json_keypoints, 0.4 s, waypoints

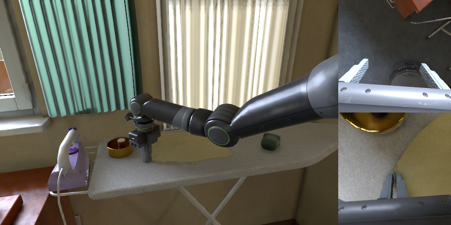R 681 -288 893, 0 0 -100, -6 -100 0, 7. L 641 234 896, 0 0 -100, 0 -100 0, 110. Camera 193 231 1342, 55 -75 -36, -82 -57 -5
{"right": {"points": [680.8, -288.6, 1012.6, 682.0, -274.9, 892.7, 680.3, -302.0, 892.6]}, "left": {"points": [641.1, 234.3, 1016.2, 640.9, 169.5, 896.1, 641.0, 299.5, 896.3]}}

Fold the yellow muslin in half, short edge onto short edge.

{"right": {"points": [680.1, -296.2, 1009.5, 681.1, -285.9, 889.5, 679.7, -305.9, 889.5]}, "left": {"points": [641.0, 235.4, 1015.8, 640.9, 170.5, 895.7, 640.9, 300.5, 895.8]}}
